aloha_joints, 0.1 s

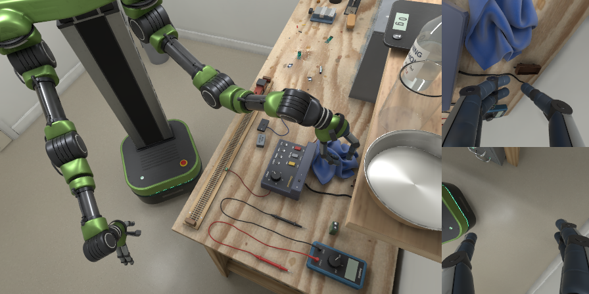R joints -6 61 17 15 -116 23, 686 -133 671, 0 0 -100, 97 -26 0, 126, tips 0 -75 146, 12 74 147, -12 74 147. L joints 26 62 59 -30 -61 -133, 801 626 985, 43 25 -86, 31 86 41, 18, tips 0 18 146, 12 -17 146, -12 -17 146. Torso joints 406. Camera 1125 213 1741, -55 10 -83, 33 94 -11
[0.447, 1.090, 1.022, -0.531, -1.066, -2.317, 0.14, 0.000, 0.018, 0.146, 0.012, -0.017, 0.146, -0.012, -0.017, 0.146, -0.101, 1.073, 0.295, 0.258, -2.019, 0.395, 1.00, 0.000, -0.075, 0.146, 0.012, 0.074, 0.147, -0.012, 0.074, 0.147, 0.406]

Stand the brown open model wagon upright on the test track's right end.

[0.474, 1.111, 0.827, -0.466, -0.777, -2.381, 0.14, 0.000, 0.018, 0.146, 0.012, -0.017, 0.147, -0.012, -0.017, 0.147, -0.101, 1.073, 0.294, 0.258, -2.019, 0.395, 1.00, 0.000, -0.075, 0.146, 0.012, 0.074, 0.147, -0.012, 0.074, 0.147, 0.406]
